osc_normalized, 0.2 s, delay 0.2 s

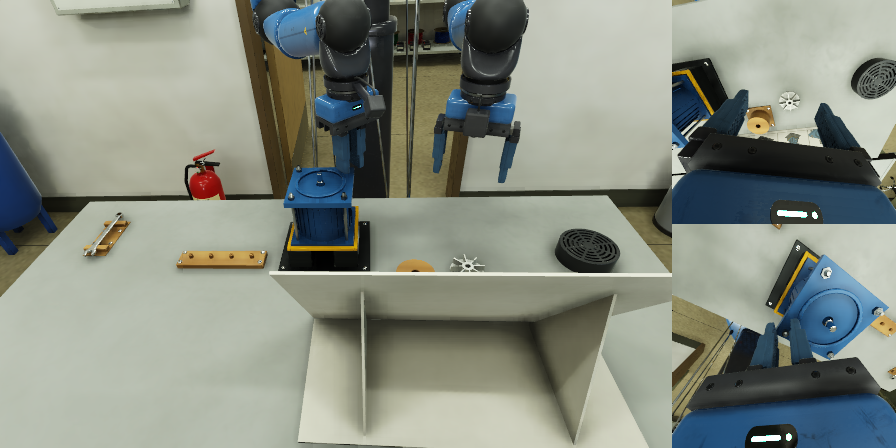R 432 -30 172, 0 0 -100, 63 -78 0, 20. L 459 172 169, 0 0 -100, 34 94 0, 94. Camera 1042 -4 525, -78 -7 -63, -5 100 -6

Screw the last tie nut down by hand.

[-0.008, 0.005, 0.001, 0.002, -0.001, 0.256, 0.71, 0.000, 0.001, 0.000, 0.000, 0.000, 0.001, -1.00]
